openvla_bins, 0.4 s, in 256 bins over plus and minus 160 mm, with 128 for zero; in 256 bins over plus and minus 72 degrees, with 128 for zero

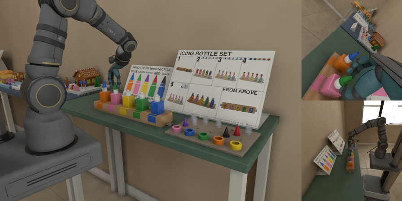R -162 -70 998, 4 96 27, -63 -19 75, 33, tips 12 17 104, 20 62 105, 5 62 106. Base. Camera 329, -4 -96 -28

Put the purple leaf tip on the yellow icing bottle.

151 104 103 129 132 130 104 128 128 128 128 128 128 128 128 128 128 128 128
